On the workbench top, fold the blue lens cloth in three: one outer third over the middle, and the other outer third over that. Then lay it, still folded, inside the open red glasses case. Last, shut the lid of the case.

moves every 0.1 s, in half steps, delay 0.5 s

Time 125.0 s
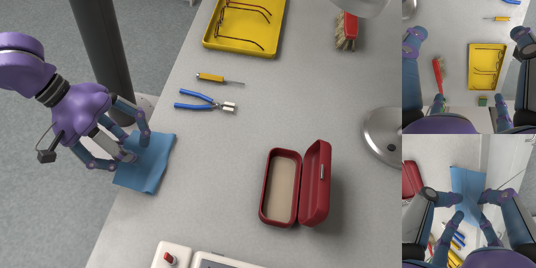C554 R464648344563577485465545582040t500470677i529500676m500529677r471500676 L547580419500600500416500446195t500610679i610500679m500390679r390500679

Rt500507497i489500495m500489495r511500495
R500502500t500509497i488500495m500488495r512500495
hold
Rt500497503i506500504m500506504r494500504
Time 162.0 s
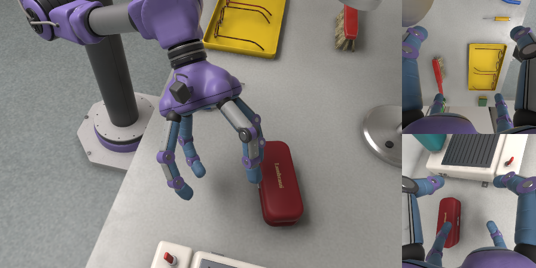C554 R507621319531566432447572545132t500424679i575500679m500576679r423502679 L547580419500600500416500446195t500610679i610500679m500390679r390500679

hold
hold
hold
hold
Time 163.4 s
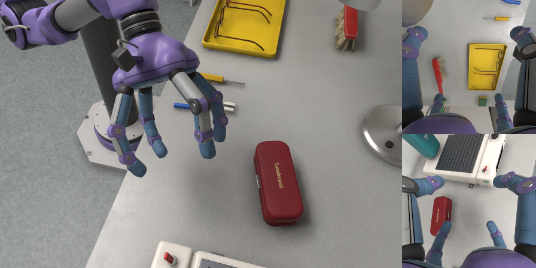C554 R492613323530567432447571546132t500424679i575500679m500576679r424500679 L547580419500600500416500446195t500610679i610500679m500390679r390500679

done
